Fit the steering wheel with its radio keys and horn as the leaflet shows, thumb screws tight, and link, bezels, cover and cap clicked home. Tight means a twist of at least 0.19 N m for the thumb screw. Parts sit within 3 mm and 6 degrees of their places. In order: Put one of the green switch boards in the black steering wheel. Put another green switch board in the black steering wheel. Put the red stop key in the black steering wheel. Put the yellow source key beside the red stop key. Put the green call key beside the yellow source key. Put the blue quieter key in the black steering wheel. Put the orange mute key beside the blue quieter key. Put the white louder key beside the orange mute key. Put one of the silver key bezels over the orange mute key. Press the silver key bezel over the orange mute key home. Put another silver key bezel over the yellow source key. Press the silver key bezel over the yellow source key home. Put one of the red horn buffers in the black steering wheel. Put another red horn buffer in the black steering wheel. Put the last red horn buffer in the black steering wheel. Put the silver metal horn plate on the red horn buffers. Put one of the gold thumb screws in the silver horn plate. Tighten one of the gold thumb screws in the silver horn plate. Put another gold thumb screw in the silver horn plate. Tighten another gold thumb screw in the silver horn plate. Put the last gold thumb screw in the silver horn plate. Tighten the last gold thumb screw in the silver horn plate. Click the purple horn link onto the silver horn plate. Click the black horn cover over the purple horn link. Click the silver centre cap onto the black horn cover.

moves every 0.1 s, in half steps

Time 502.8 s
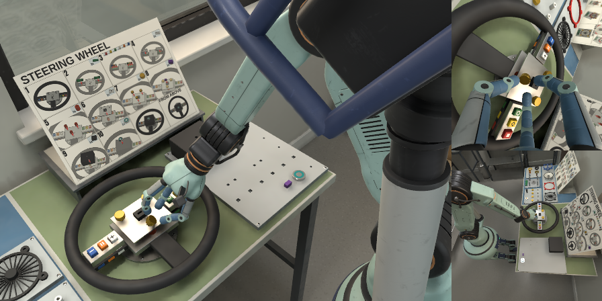C543 R452682394437576485436459565029t500477647i519511647m480512647e532562377

R500506500
R497510500
R493512498
R492510500
R494510500
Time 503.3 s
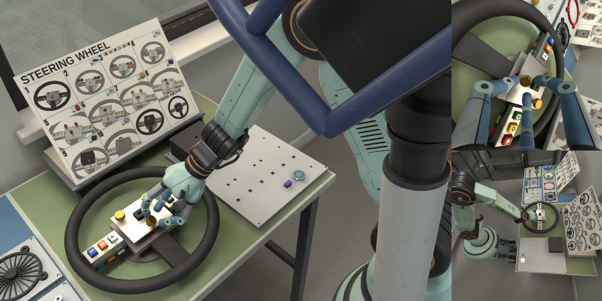C543 R451685394435575484436458565029t500477647i519511647m480512647e530564378

R496508498
hold
R500502500
hold
hold
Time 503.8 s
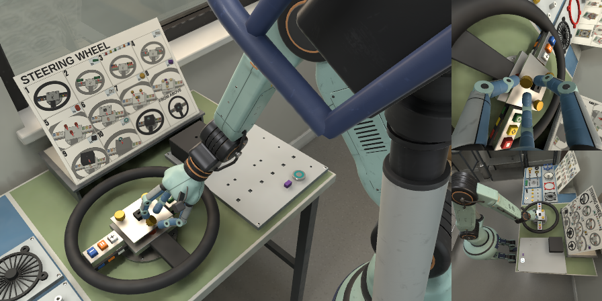C543 R450686394435575484436458565029t500477647i519511647m480512647e529565379

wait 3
R497500500
R496502498
R494504497
R493504498
R493504498
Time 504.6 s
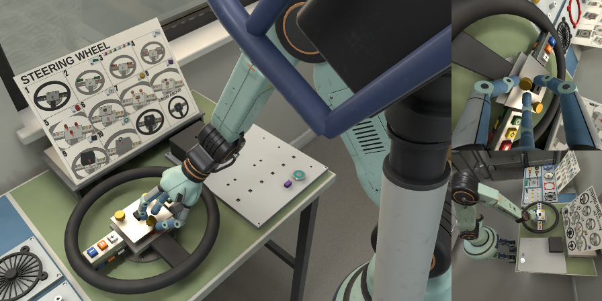C543 R449687393435575484436458565029t500477647i519511647m480512647e528565379

R494506500
R496506498
R496504498
R497504500
hold
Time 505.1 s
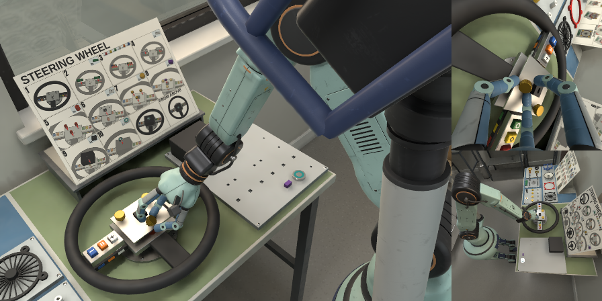C543 R448688393435575484436459565029t500477647i519511647m480512647e526566380

R499502501
hold
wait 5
Rt500505500i495497500m505497500
hold
Rt500505500i495497500m505497500
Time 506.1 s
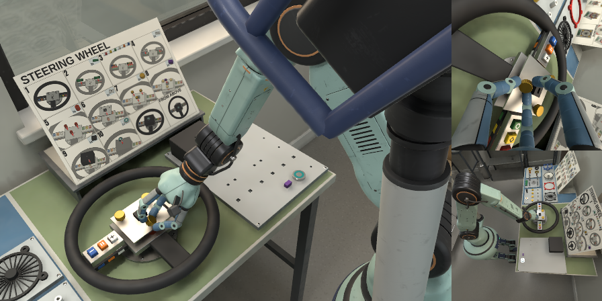C543 R448688393435575484436458565022t500480647i516509647m483510648e526566380

Rt500500499i495497499m501499499
Ri497498500
Rt500505498i495497497m506496497
Rt500507498i494497497m509495497
hold
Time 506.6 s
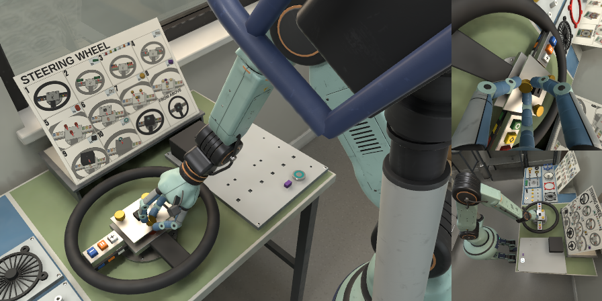C543 R448688393435575484436458565020t500481647i514508647m484510647e526566380

hold
Ri494497497m507494496
hold
hold
hold
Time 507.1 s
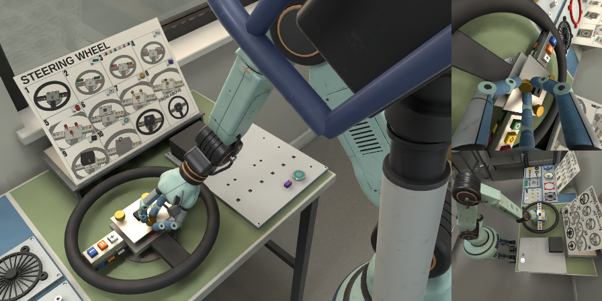C543 R448688393435575484436458565019t500481647i514508647m484510647e526566380

hold
hold
hold
hold
hold
hold
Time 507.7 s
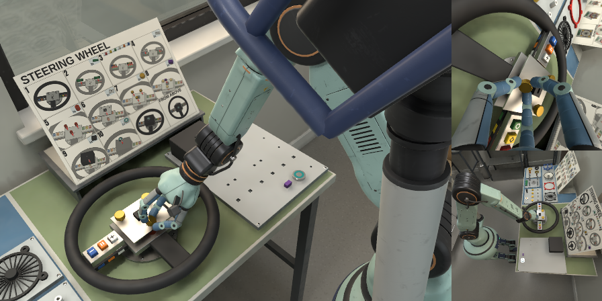C543 R448688393435575484436458565019t500481647i514508647m484510647e526566380

hold
hold
hold
hold
hold
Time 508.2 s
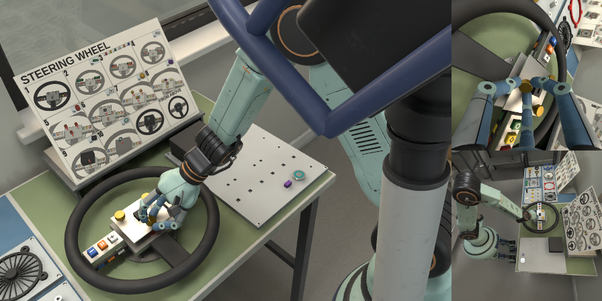C543 R448688393435575484436458565019t500481647i514508647m484510647e526566380

hold
hold
hold
hold
hold
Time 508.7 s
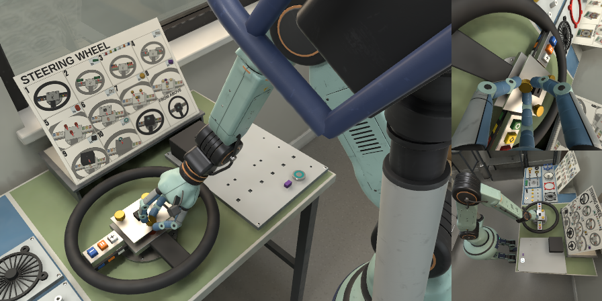C543 R448688393435575484436458565019t500481647i514508647m484510647e526566380

hold
hold
hold
Rt500506498m506494497
hold
hold
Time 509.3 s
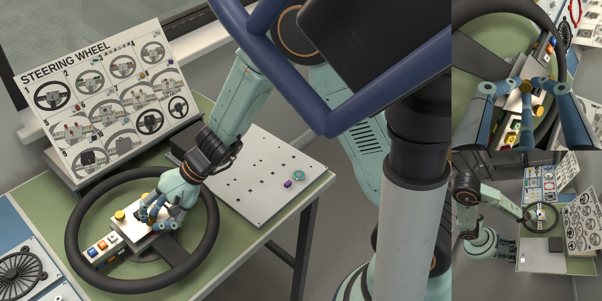C543 R448688393435575484436458565019t500481647i514508647m484509647e526566380

hold
R500498500t500507497i493496497m508493496
R500496500t500508497i493496496
R499494499
R499490499
R499490499501498499500
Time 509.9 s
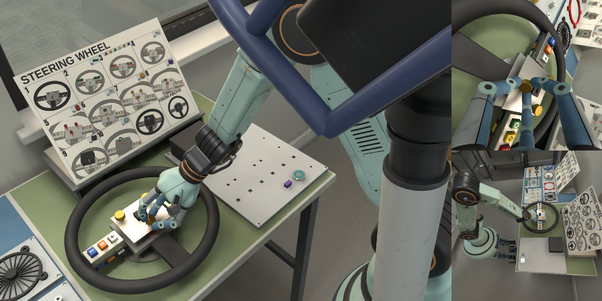C543 R448687393435575485436458565019t500481647i513508646m484509647e527566379

R500490500502498496500
R499492499503498492500
R499494499505498487500
R497496497505496485500
R497498500505496482500
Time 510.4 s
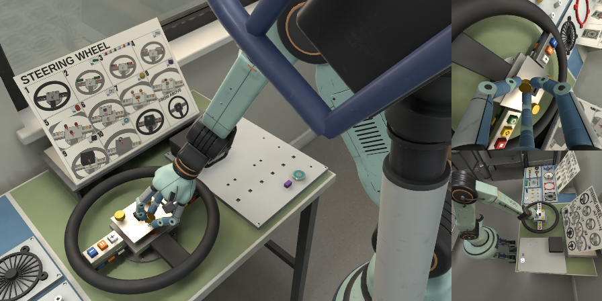C543 R447685392442580485431462562019t500481647i513508646m484509647e528564377

R496500501506496480500
R496498498506496480500
R496498498506496480500
R496500498506496480500
R497500500506496480500i494496497m509493495
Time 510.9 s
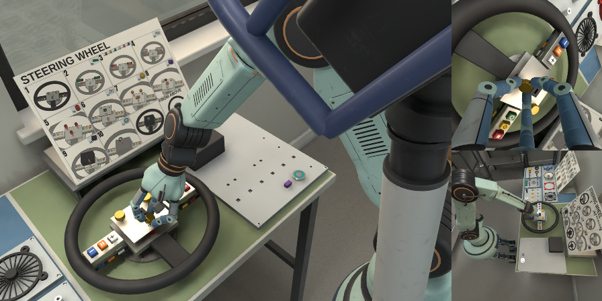C543 R447685392458590488423472557019t500481647i513508646m484509647e526565375

R497498500506496480500
R494500500506496480500
R496500498506496480500
R496500498506496480500
R496498498508496482500
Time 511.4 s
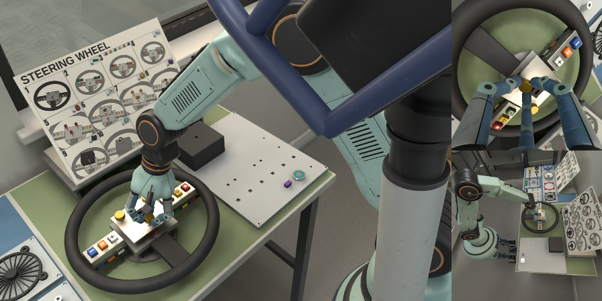C543 R446685392476597493417483553019t500481647i514507646m484509647e522567374

R496500498508496482500
R497500500505496482500
R496500498506496480500
R496500498506496480500
R496500498506496480500
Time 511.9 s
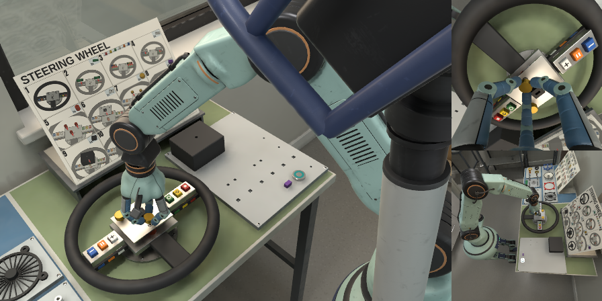C543 R446685392493600498413495549019t500481647i514507646m484509647e516570373

R496500498506496480500
R497500500506496483500
R497500500505498487500
R497500500503498492500
R499500499502498493500
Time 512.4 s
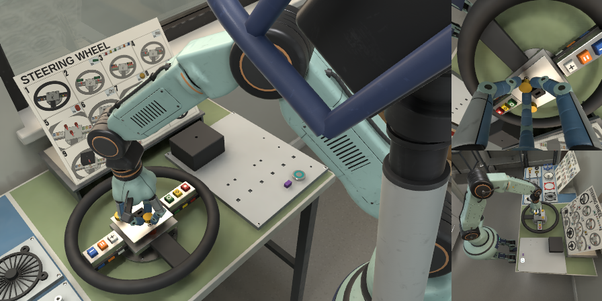C543 R445685392507600503411505546019t500481647i514507646m484509647e511574372

R500502500
R500504500501500499500
R499504501
R500504500
hold
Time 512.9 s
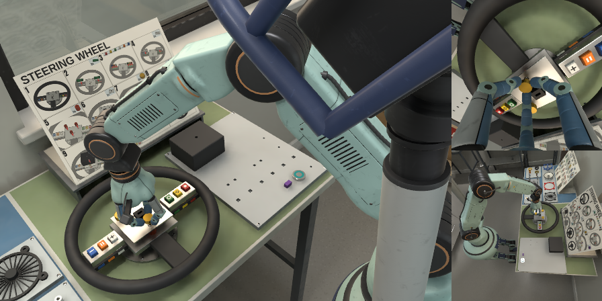C543 R445686392509600504411506546019t500481647i514507646m484509647e510575372

R500502500
Rt499509496i495497497
hold
hold
hold
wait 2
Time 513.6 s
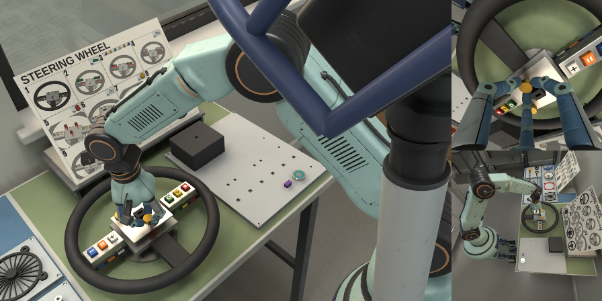C543 R445686392508600504411506546019t500482647i514508646m485509647e510575372

hold
R501500499500500503500
R501502499498500504500
hold
R500504500
hold
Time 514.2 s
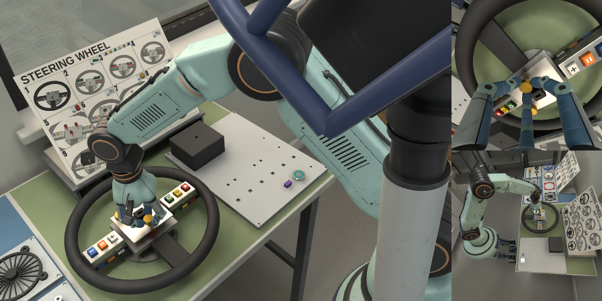C543 R445687392507600503411504546019t500482647i514508646m485509647e510575372

hold
R500500500501500501500
hold
hold
hold
